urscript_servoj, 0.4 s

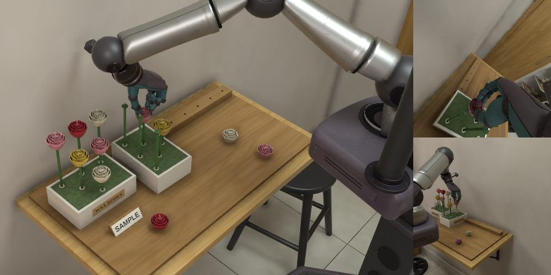R joints -36 68 36 53 -56 100 148, 492 379 970, 0 0 -100, 18 -98 0, 21, tips 15 28 124, 23 64 125, 6 65 125, -10 40 66, -22 39 60. Torso joints 757. Base. Camera -476 985 1848, 58 -49 -65, -59 -80 7
servoj([-0.6203, 1.1799, 0.6352, 0.9195, -0.9789, 1.7444, 2.5815])
rq_move(198)
set_thumb([0.015, 0.028, 0.124])
set_index([0.023, 0.064, 0.125])
set_middle([0.006, 0.065, 0.125])
set_ring([-0.010, 0.040, 0.066])
set_little([-0.022, 0.039, 0.060])
set_torso([0.757])
set_base([0.000, 0.000, 0.0000])

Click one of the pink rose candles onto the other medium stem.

servoj([-0.6236, 1.1992, 0.6284, 0.9171, -0.9798, 1.7295, 2.5844])
rq_move(202)
set_thumb([0.014, 0.030, 0.124])
set_middle([0.006, 0.064, 0.126])
set_little([-0.021, 0.039, 0.059])
